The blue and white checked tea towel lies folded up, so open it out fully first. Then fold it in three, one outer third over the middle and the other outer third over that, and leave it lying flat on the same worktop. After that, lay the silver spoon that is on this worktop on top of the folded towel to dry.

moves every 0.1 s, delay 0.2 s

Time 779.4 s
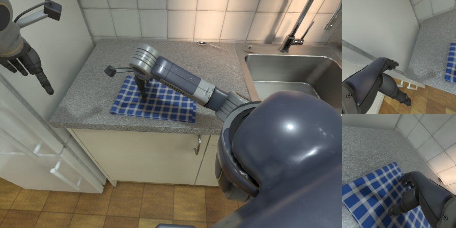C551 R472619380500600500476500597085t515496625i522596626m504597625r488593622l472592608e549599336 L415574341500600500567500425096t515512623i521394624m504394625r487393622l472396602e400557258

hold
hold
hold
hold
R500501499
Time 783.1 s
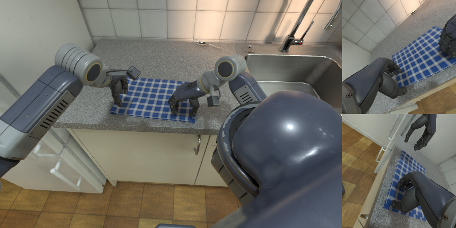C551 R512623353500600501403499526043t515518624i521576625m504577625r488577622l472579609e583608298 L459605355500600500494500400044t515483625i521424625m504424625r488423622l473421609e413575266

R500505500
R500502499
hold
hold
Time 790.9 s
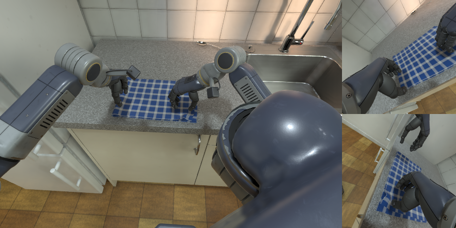C551 R512619356500600500403500526038t515520624i521573625m504574626r488574622l473576609e584604303 L459605355500600500494500400044t515483625i521424625m504424625r488423622l473421609e413575266

R502507492500497501500
R502506492500497501500e494511490
R503506492501497501500e491514490
R503506492501497500500e492512491
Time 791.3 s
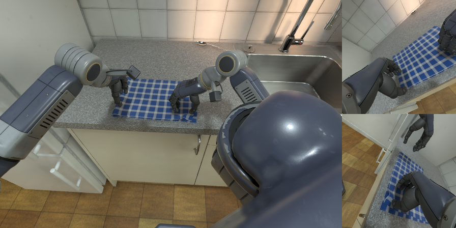C551 R513621354499600500403499523038t515520624i521573625m504574626r488574622l473576609e584606301 L459605355500600500494500400044t515483625i521424625m504424625r488423622l473421609e413575266

R501504494500498500500
hold
R501501499
hold
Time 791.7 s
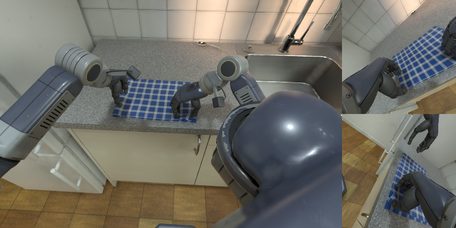C551 R513623351498600501402498519038t515520624i521573625m504574626r488574622l473576609e581611297 L459605355500600500494500400044t515483625i521424625m504424625r488423622l473421609e413575266

R500501499
R500503499e496505499
R500506500e493509497
R500508500e491509496
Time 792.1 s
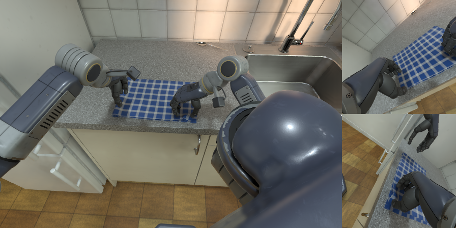C551 R513623351498600501402498519038t515520624i521573625m504574626r488574622l473576609e581611297 L459605355500600500494500400044t515483625i521424625m504424625r488423622l473421609e413575266

R500508499e492508496
Re495506498
hold
R500501499
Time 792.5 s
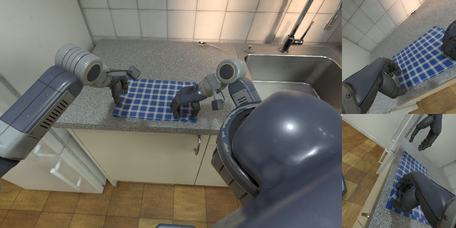C551 R513626352498600500402498519038t515520624i521573625m504574626r488574622l473576609e577615296 L459605355500600500494500400044t515483625i521424625m504424625r488423622l473421609e413575266

hold
Rt500503500i500497500m500495499r500496500l500495500
Rt500504500i500496500r500495500
Rm500495500r500495500l500495500
Rt500504500i500496500m500496500r500495500l500495500
Rt500504500i500496500m500496500r500495500l500495500
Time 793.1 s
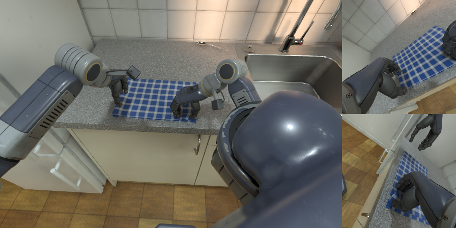C551 R513626352498600500402498519034t515522624i521571625m504570625r488571622l473572609e577615296 L459605355500600500494500400044t515483625i521424625m504424625r488423622l473421609e413575266

Ri500496500m500495500r500495500l500495500
Rt500504500i500496500m500495500r500495500l500495500
Rt500504500i500496500m500495500r500495500l500496500
Rt500505500i500495500m500495500r500495500l500496500
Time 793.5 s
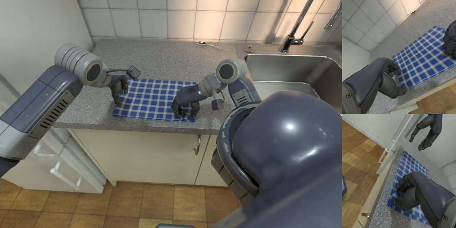C551 R513626352498600500402498519026t515525624i521567625m504565625r488565622l473566609e577615296 L459605355500600500494500400044t515483625i521424625m504424625r488423622l473421609e413575266

Rt500505500i500495500m500495500r500495500l500496500
Rt500505500i500495500m500495500r500495500l500496500
Rt500505500i500494500m500495500r500495500l500495500
Rt500506500i500494500m500495500r500495500l500495500
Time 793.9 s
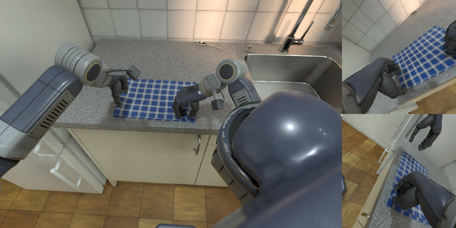C551 R513626352498600500402498519018t515529624i521564626m504560625r488559622l473562609e577615296 L459605355500600500494500400044t515483625i521424625m504424625r488423622l473421609e413575266

Rt500506500i500493500m500495500r500495500l500495500
Rt500507500i500492499m500495500r500495500l500495500
Rt500507500i499491499m500495500r500495500l500495500
Rt500508500i499492499m500495500r500496500l500495500
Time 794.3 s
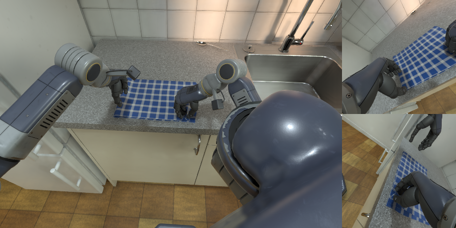C551 R513626352498600501402498519008t515533625i521559626m504554625r488553622l472556609e577615296 L459605355500600500494500400044t515483625i521424625m504424625r488423622l473421609e413575266

Ri500492498
Rt501519494i499490496m500495497
Rt503532486i498483493m501490495
Rt505542478i497478490m502487493
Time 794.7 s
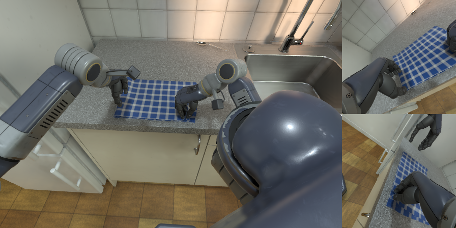C551 R513626352498600501402498519000t515536627i521553626m504550627r488548622l472549609e577615296 L459605355500600500494500400044t515483625i521424625m504424625r488423622l473421609e413575266

hold
hold
hold
hold
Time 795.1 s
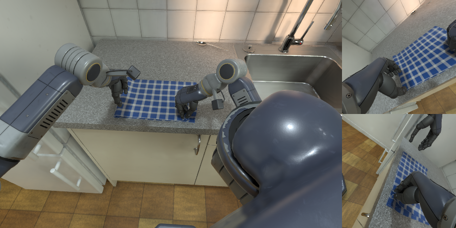C551 R513626352498600501402498519000t516539626i521553626m502548626r488547622l472549609e577615296 L459605355500600500494500400044t515483625i521424625m504424625r488423622l473421609e413575266

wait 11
R500495501
R501487504
R501484506
R501485506
R500490503
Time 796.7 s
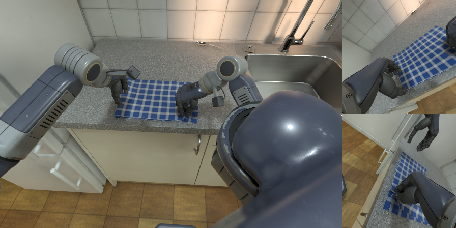C551 R514623353498600500402498519000t516540625i522553626m502547626r488547622l472549609e578613298 L459605355500600500494500400044t515483625i521424625m504424625r488423622l473421609e413575266

hold
hold
hold
hold
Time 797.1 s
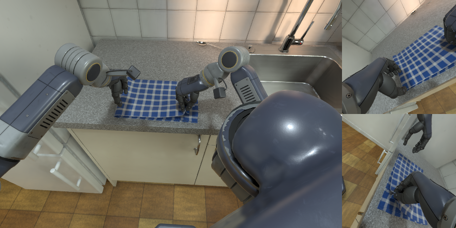C551 R514619355498600500402498519000t516540625i522553626m502547626r488547622l472549609e579610302 L459605355500600500494500400044t515483625i521424625m504424625r488423622l473421609e413575266

R497494507500501500500
R492486516500503499500
R489481523500503499500
R488479526500504499500
R487480528500504499500e496476531
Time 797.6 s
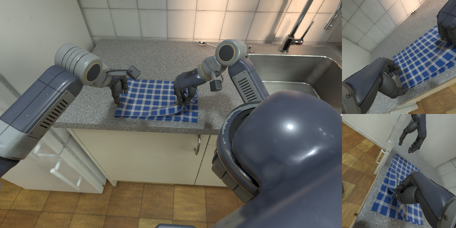C551 R511615360499600500402499522000t516540625i522553626m502547626r488547622l472549609e579608307 L459605355500600500494500400044t515483625i521424625m504424625r488423622l473421609e413575266

R485483529500504500500e493477529
R484486531501505500500e489480526
R483489531501505500500e487482524
R484491530501505500500
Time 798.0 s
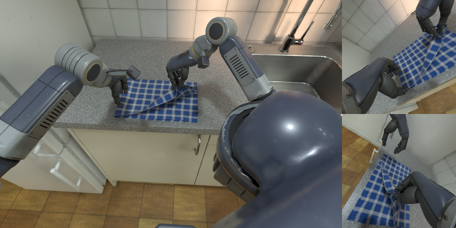C551 R505606373500600499404500528000t516540625i522553626m502547626r488547622l472549609e576597321 L459605355500600500494500400044t515483625i521424625m504424625r488423622l473421609e413575266

R485493528501505500500
R487494524501505500500
R488495521500504500500
R489495519500503500500
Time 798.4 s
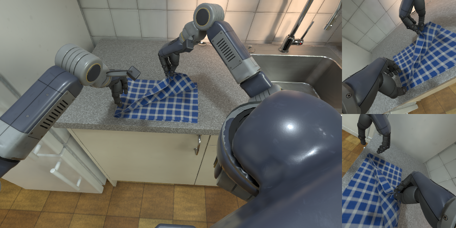C551 R499603385500600500406500534000t516540625i522553626m502547626r488547622l472549609e570590331 L459605355500600500494500400044t515483625i521424625m504424625r488423622l473421609e413575266

R490495517501503500500
R494497510
hold
hold
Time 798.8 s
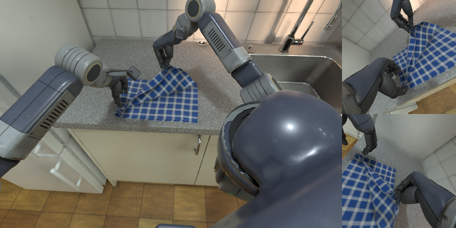C551 R494601394500600499408501539000t516540625i522553626m502547626r488547622l472549609e564586336 L459605355500600500494500400044t515483625i521424625m504424625r488423622l473421609e413575266

hold
hold
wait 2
Re507491500
Re515481499
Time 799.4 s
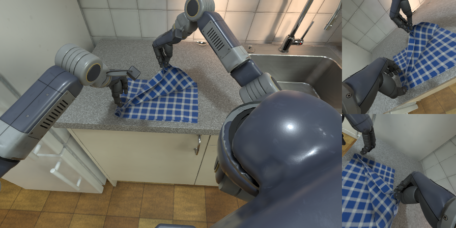C551 R494600395500600500408500539000t516540625i522553626m502547626r488547622l472549609e564585337 L459605355500600500494500400044t515483625i521424625m504424625r488423622l473421609e413575266

Re518473499
Re517469499
Re515468498
Re512467498
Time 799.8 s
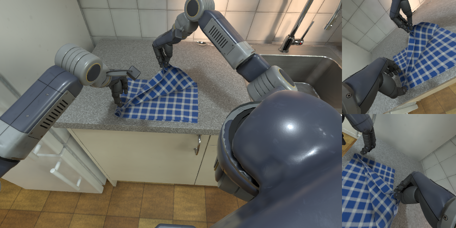C551 R494600395500600500408500539000t516540625i522553626m502547626r488547622l472549609e569578337 L459605355500600500494500400044t515483625i521424625m504424625r488423622l473421609e413575266

Re509466498
Re507467498
Re504467497
Re503477497
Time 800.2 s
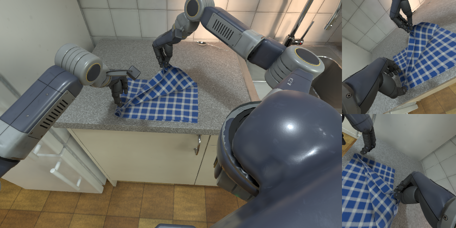C551 R494600395500600500408500539000t516540625i522553626m502547626r488547622l472549609e574563336 L459605355500600500494500400044t515483625i521424625m504424625r488423622l473421609e413575266

hold
hold
hold
hold
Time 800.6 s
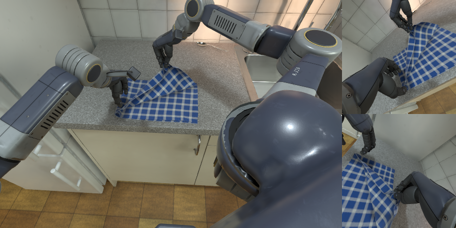C551 R494601395500600500408500539000t516540625i522553626m502547626r488547622l472549609e576555335 L459606355500600501494501400044t515483625i521424625m504424625r488423622l473421609e413575266

hold
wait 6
L514502498
L529504497500501500500
L540505497
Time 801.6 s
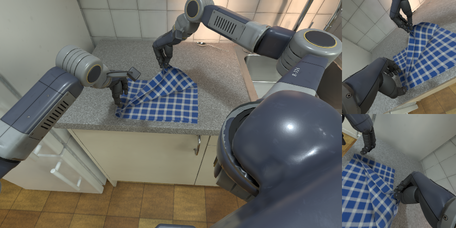C551 R494601395500600500408500539000t516540625i522553626m502547626r488547622l472549609e576555335 L459606355500600500494500400044t515483625i521424625m504424625r488423622l473421609e413575266

R501500499 L544505497501501500500
L547506496501502500500
L547506496501502500500e525497512
L548507497501502500500e528496512
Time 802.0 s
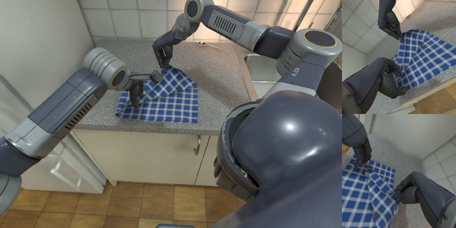C551 R494601395500600500408500539000t516540625i522553626m502547626r488547622l472549609e575555335 L475608354500600501493501400044t515483625i521424625m504424625r488423622l473421609e421576270

L548508498e531498510
L546512498501502500500
L543516499
L537518500500501499500
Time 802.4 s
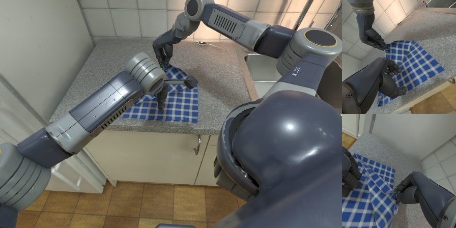C551 R494600395500600500408500539000t516540625i522553626m502547626r488547622l472549609e575554335 L496610353500600501490501400044t515483625i521424625m504424625r488423622l473421609e434574275

L531517501
L523515502
L519512501501501500500
L517511500
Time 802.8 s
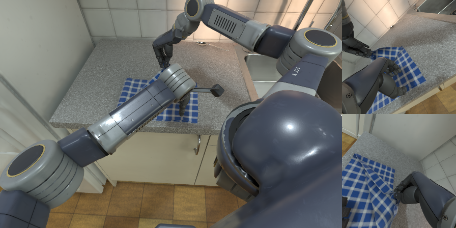C551 R494600395500600500408500539000t516540625i522553626m502547626r488547622l472549609e575554335 L511617354500600501488501401044t515483625i521424625m504424625r488423622l473421609e448576277

L515510500
L509507500
hold
hold
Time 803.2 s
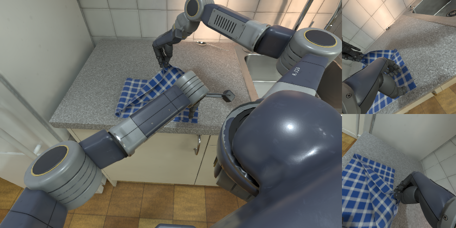C551 R494600395500600500408500539000t516540625i522553626m502547626r488547622l472549609e575554335 L520622355500600502487502401044t515483625i521424625m504424625r488423622l473421609e456577277

hold
L500500498
hold
hold
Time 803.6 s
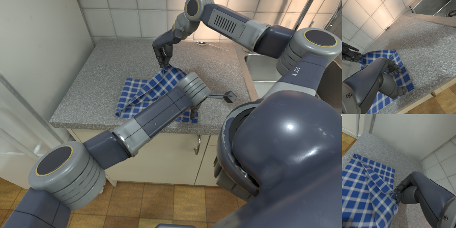C551 R494600395500600500408500539000t516540625i522553626m502547626r488547622l472549609e575554335 L521623355500600502488502401044t515483625i521424625m504424625r488423622l473421609e456577277

L500504499
L501507499
L501508498499500500500
L501507498
L500505498
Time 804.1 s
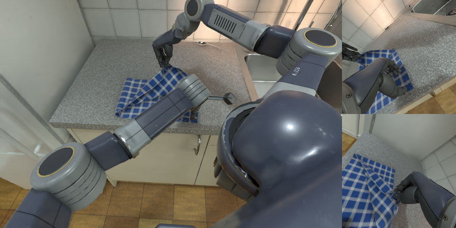C551 R494600395500600500408500539000t516540625i522553626m502547626r488547622l472549609e575554335 L521625355500600502488502401044t515483625i521424625m504424625r488423622l473421609e457578277

hold
L499500499
hold
hold
hold
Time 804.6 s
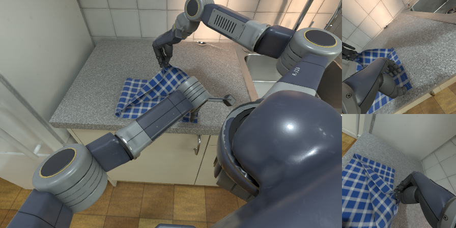C551 R494600395500600500408500539000t516540625i522553626m502547626r488547622l472549609e575554335 L521626355500600501488501401044t515483625i521424625m504424625r488423622l473421609e457578277

L500500498
hold
hold
L499501499
L499502499
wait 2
Lt500494500i500504500m500504500r500504500l500504500
Li500505500m500505500r500505500l500505500
Lt500494500i500505500r500505500l500505500
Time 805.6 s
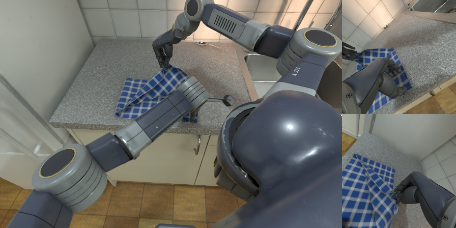C551 R494600395500600500408500539000t516540625i522553626m502547626r488547622l472549609e575554335 L521627355501600501488501401044t515483625i521424625m504424625r488423622l473421609e457579277

Lt500495500i500505500m500505500r500505500l500505500
Lt500495500i500505500m500505500r500505500l500505500
Lt500495500i500505500m500505500r500505500l500505500
Lt500495500i500506500m500505500r500505500l500505500
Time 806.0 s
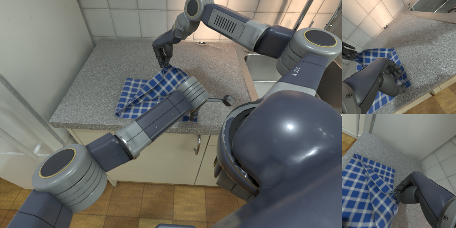C551 R494600395500600500408500539000t516540625i522553626m502547626r488547622l472549609e575554335 L521627355500600501488501401033t515477625i521429625m504429625r488428622l473427609e457579277

Lt500494500i500506500m500505500r500505500l500505500
Lt500494500i500506500m500505500r500505500l500505500
L500501499t500494499i500507499m500505500r500505500l500505500
Lt500493499i500507499m500505500r500505500l500505500
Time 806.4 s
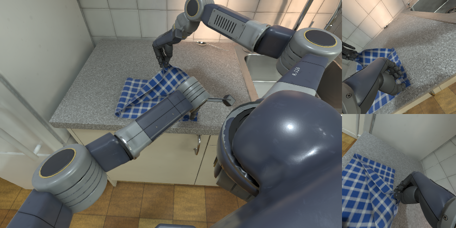C551 R494600395500600500408500539000t516540625i522553626m502547626r488547622l472549609e575554335 L521627355500600501488501401024t515473625i521433626m504435625r488434622l472432609e457579277

Lt500494499i500507499m500505500r500505500l500505500
Lt500495500i500505500m500505500r500505500l500505500
Lt500495500i500505500m500505500r500505500l500505500
Lt500495500i500505500m500505500r500505500l500505500
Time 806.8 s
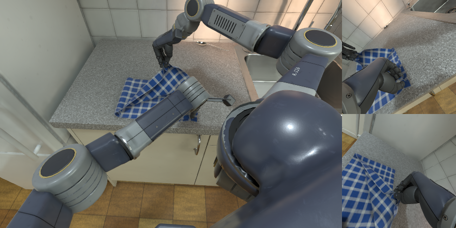C551 R494600395500600500408500539000t516540625i522553626m502547626r488547622l472549609e575554335 L521627355500600501488501401010t515466625i521441625m504442625r488441622l472439609e457579277

Lt500494500i500506500m500506500r500506500l500505500
Lt500493499i500506499m500506499r500506500l500505500
Lt500492499i500507499m500507499r500506500l501506500
Lt501490497m500504498
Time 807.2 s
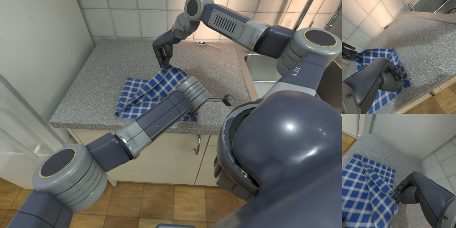C551 R494600395500600500408500539000t516540625i522553626m502547626r488547622l472549609e575554335 L521626355501600501488501401002t515463625i521445626m504446626r488447622l472445609e457579277

Lt502476491i499512495m501507496
Lt504463483i498519492m501511494
Lt505460480i497521490m501513494
Lm501513493
